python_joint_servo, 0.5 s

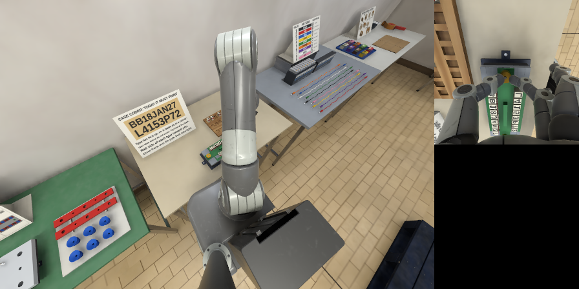R joints 21 40 -23 116 22 34 100, 422 -313 79, 1 0 -100, -100 -8 -1, 9, tips 0 -17 172, 30 95 176, 0 15 175, -30 96 176. Torso joints 899. Base. Camera -2 122 873, 46 -26 -85, -50 -87 0
arm.servo_j([0.371, 0.692, -0.400, 2.028, 0.376, 0.596, 1.751])
arm.gripper.move(0.009)
arm.move_thumb(0.000, -0.017, 0.172)
arm.move_index(0.030, 0.095, 0.176)
arm.move_middle(0.000, 0.015, 0.175)
arm.move_ring(-0.030, 0.096, 0.176)
torso.move(0.899)
base.move(0.000, 0.000, 0.000)

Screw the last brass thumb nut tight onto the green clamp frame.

arm.servo_j([0.256, 0.740, -0.528, 2.024, 0.528, 0.649, 2.204])
arm.move_thumb(0.000, -0.020, 0.174)
arm.move_middle(0.000, 0.013, 0.175)
arm.move_ring(-0.030, 0.095, 0.176)
torso.move(0.897)
